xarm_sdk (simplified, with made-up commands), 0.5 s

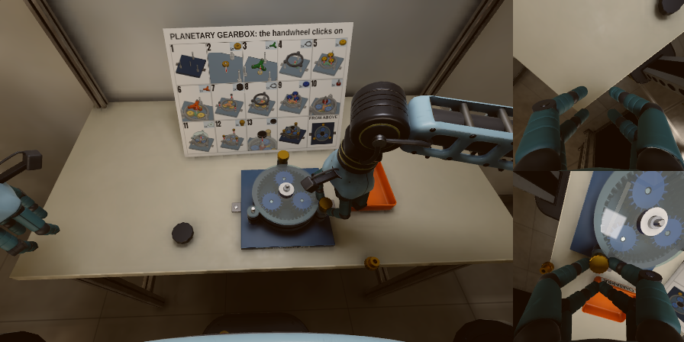R 353 -161 94, 0 0 -100, 92 40 0, 20, tips 18 -17 131, 19 19 131, -19 6 127, -19 -5 126. L 289 370 134, 0 0 -100, -65 -76 0, 28, tips 19 22 131, 19 -23 131, -19 -22 131, -19 21 131. Base. Head -1 56. Camera 124 -1 537, 56 -1 -83, -2 -100 0
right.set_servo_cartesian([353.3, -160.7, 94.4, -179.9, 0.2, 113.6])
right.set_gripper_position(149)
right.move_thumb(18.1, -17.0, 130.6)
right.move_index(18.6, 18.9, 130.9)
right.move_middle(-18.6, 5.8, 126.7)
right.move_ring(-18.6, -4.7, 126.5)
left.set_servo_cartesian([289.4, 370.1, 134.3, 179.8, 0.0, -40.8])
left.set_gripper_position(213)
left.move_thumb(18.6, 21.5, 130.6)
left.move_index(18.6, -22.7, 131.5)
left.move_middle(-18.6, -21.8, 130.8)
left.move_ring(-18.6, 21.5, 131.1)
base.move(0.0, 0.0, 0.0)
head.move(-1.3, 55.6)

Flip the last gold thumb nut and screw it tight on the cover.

right.set_servo_cartesian([331.6, -154.4, 94.9, -180.0, 0.3, 38.7])
right.set_gripper_position(35)
right.move_thumb(18.9, 5.4, 120.4)
right.move_index(18.6, -15.2, 112.9)
right.move_middle(-18.6, -14.3, 114.6)
right.move_ring(-18.6, 15.8, 114.2)
left.set_servo_cartesian([289.4, 370.1, 134.3, 179.8, -0.1, -40.8])
left.set_gripper_position(215)
left.move_thumb(18.6, 22.3, 130.6)
left.move_index(18.6, -22.8, 131.4)
left.move_middle(-18.6, -22.0, 130.9)
left.move_ring(-18.6, 21.5, 131.0)
base.move(0.1, 0.1, 0.0)
